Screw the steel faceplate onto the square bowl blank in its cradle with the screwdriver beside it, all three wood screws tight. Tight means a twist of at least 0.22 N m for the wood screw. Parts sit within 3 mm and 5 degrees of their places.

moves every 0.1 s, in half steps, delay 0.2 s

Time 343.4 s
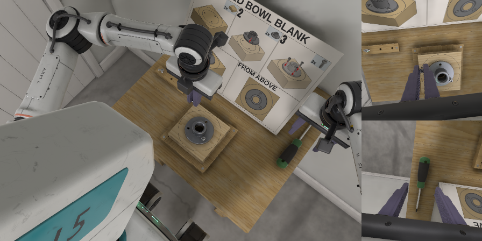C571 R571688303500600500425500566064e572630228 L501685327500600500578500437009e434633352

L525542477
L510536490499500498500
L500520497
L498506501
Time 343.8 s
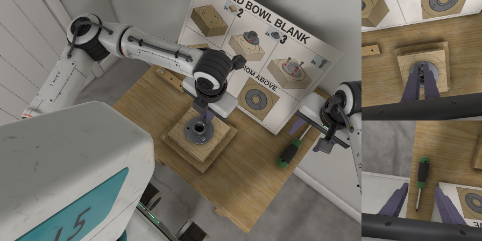C571 R571688302500600500425500566064e572630228 L508692320499600500576501435009e440637350

hold
hold
L500502503
L499502506
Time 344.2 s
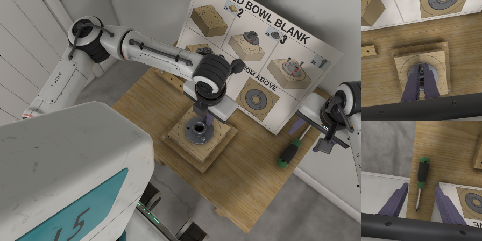C571 R571688302500600500425500566064e572630228 L508694320500600500576500435009e440638351

L501500504
L501500504
L501500502
hold
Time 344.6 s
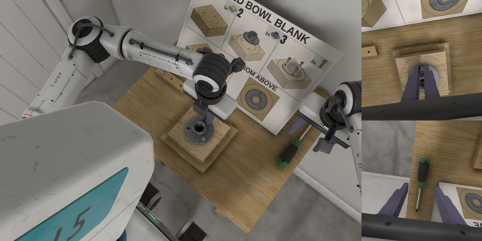C571 R571688302500600500425500566064e572630228 L508694321500600500576500435009e440638351

hold
L500500500
L499500498
L499502498
L500504500
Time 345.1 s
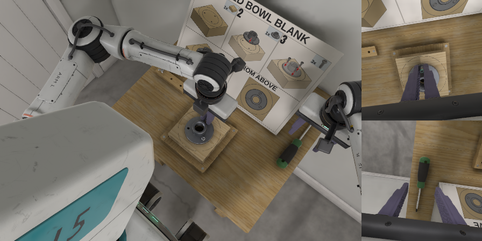C571 R571688302500600500425500566064e572630228 L508694321500600500576500435009e440638351

L500506500
L500506500
L500504500
hold
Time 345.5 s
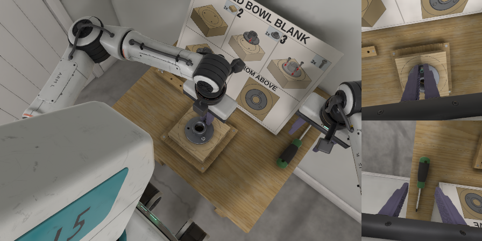C571 R571688302500600500425500566064e572630228 L508695320500600500576500435009e440639351

hold
L498504501
L498506501
hold
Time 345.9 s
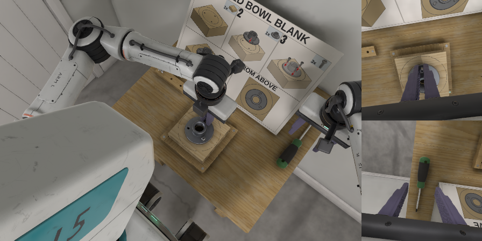C571 R571688302500600500425500566064e572630228 L507696320500600500576500435009e439639351

L500506503
hold
hold
L500506503500500500515
L500506503500500500512
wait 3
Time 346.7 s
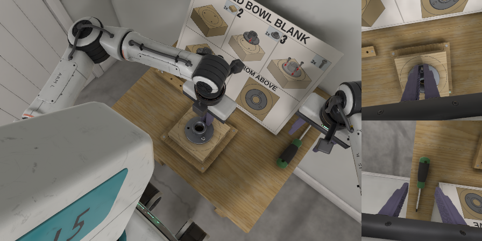C571 R571688302500600500425500566064e572630228 L507696321500600500576500435022e439639351

hold
L500492500
L501482502
L501468502e505474497
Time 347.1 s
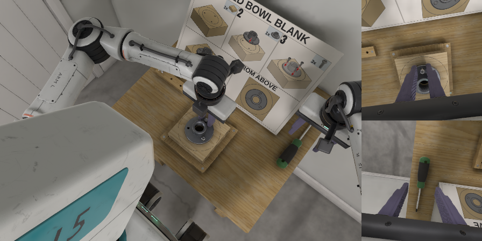C571 R571688303500600500425500566064e572630228 L507696321500600500576500435021e439639351

L503456500
L503460500
hold
hold
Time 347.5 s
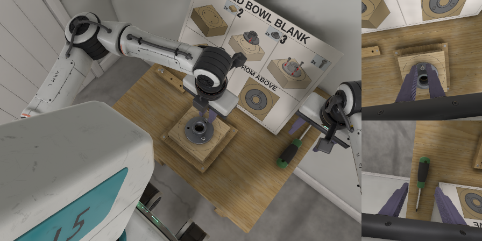C571 R571688302500600500425500566064e572630228 L508688321500600500576500435021e440634350

L500500500
hold
L491500509500504500500
L476498525500508500500
L458496540500514500500
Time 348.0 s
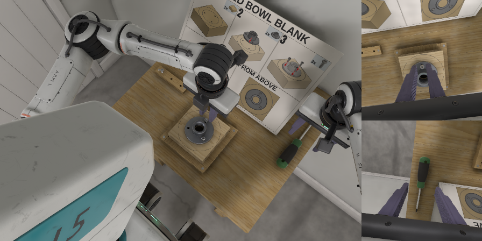C571 R571688302500600500425500566064e572630228 L508687321500600500576500435021e440634350

L441498552500522500500
L435500557500526500503
L436500555501526502500
L442502556501524502500
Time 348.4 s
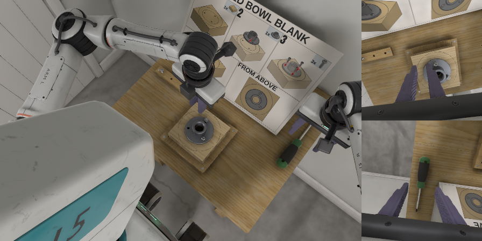C571 R571688302500600500425500566064e572630228 L497687331501600500566500425021e425636355

L448504557500524500500
L451506559500524500500e444504504
L457506560501524502500e451500501
L461514560501518502500e460502499
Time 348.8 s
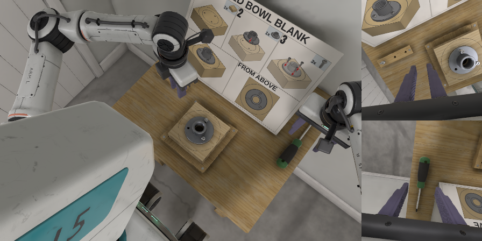C571 R571688302500600500425500566064e572630228 L486687342501600500552500415024e414637357

L468524558e460512499
L470538561
L471552563
L475552555
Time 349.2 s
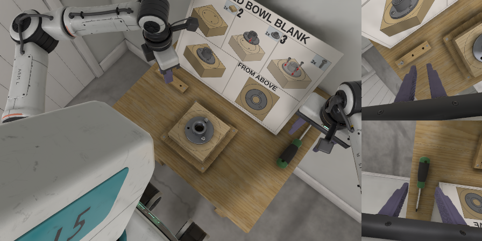C571 R571688303500600500425500566064e572629228 L478690355500600500541500409024e404639357

L482542540
L490526524
hold
L501502502
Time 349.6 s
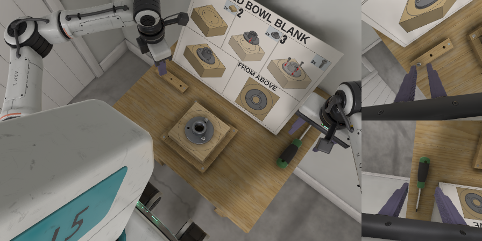C571 R571688302500600500425500566064e572629228 L472702367500600500541500409024e398643356

hold
hold
L500508500
L500516500500500500497
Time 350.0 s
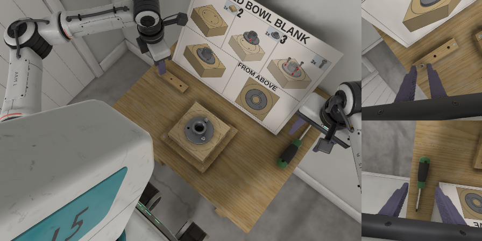C571 R571688302500600500425500566064e572629228 L472702368500600500541500409024e398644356

L498520501
L498518501
L498512501
L500504500
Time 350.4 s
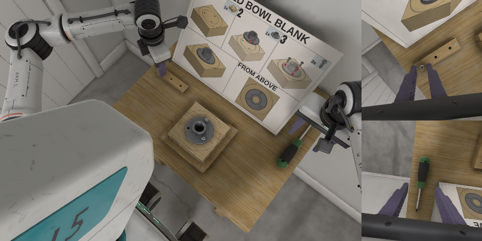C571 R571688302500600500425500566064e572629228 L472706368500600500541500409023e398645356

hold
L500500500500500500478
hold
hold
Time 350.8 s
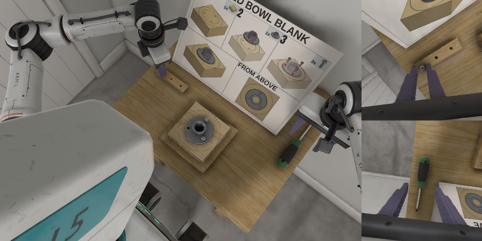C571 R571688302500600500425500566064e572629228 L472707368500600500541500409010e398645356

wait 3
L502482499
L503462498
L506444488
L509438479498502501500
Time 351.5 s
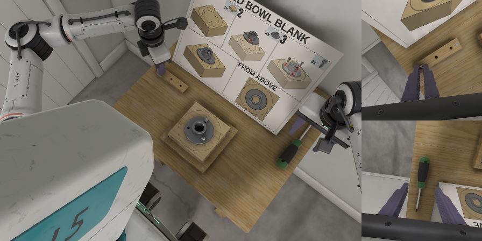C571 R571688303500600500425500566064e572629228 L472704368500600500541500409009e398644356

L516446467498508501500
Re499500498 L519462454500514500500e518478502
L519474444500520500500
L518478436500526500500
